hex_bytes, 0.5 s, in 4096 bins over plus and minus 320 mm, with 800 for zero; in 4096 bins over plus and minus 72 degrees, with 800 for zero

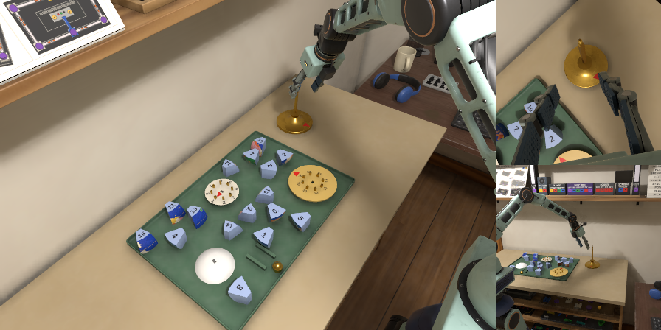R 156 597 902, -17 89 43, 92 -1 39, 65. Base. Camera 791, -2 72 70, 100 3 0

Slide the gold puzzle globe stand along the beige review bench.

7EC879A2C80182E825876800800800
